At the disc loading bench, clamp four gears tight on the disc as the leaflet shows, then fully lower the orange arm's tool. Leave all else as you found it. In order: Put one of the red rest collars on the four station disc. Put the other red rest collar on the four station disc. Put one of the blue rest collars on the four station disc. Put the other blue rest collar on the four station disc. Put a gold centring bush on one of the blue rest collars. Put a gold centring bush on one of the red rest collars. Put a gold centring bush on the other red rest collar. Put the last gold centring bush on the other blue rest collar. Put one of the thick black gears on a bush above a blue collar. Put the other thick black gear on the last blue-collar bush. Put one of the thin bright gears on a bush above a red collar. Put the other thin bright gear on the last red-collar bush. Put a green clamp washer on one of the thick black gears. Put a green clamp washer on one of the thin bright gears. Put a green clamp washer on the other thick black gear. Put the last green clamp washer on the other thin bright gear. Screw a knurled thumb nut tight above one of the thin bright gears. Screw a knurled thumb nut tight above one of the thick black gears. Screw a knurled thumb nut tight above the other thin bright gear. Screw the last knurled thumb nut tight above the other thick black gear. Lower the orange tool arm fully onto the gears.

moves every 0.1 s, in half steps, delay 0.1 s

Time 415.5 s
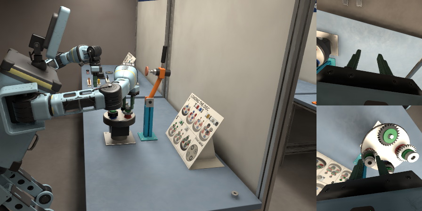C519 R463628613500600500407500538038e451589538 L402619684501600499473501596048e334587712

R500500500
R502500500500500500462
hold
R500500500
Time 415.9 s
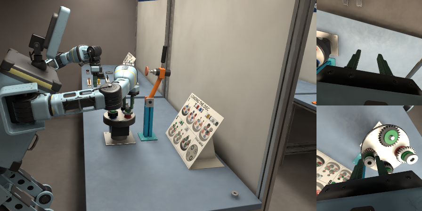C519 R462628613500600500406500535030e451589538 L402619684501600499473501596048e334587712

hold
hold
R500500500500512500500
R500500500500530500500
R500500500500552500500
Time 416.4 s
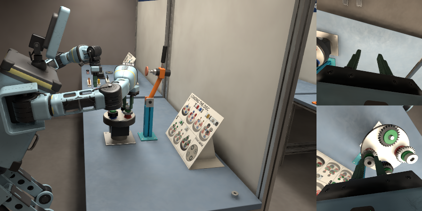C519 R462628613500600500408500538029e451589538 L402619684501600499473501596048e334587712

R502500500500572500500
R502500500500588500500
R502500500500598500500
R502500500500604500500e500490498
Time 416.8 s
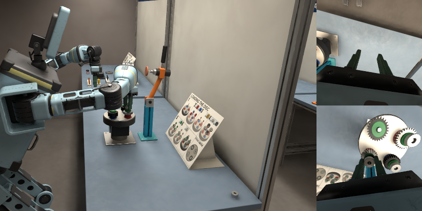C519 R462628613500600500438500578029e451589538 L402619684501600499473501596048e334587712

R502500500500606500500
R504500499500604500500
R503500497500604500500
R503500497500604500500
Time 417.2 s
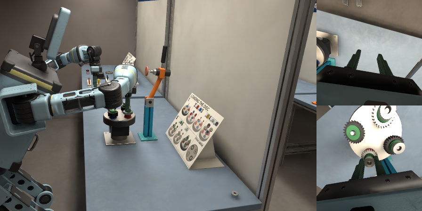C519 R462629613500600500510500600029e451588538 L402619684501600499473501596048e334588712

R503500495500606500500
R503500495500606500500
R501500496500604500500
R501500494500604500500
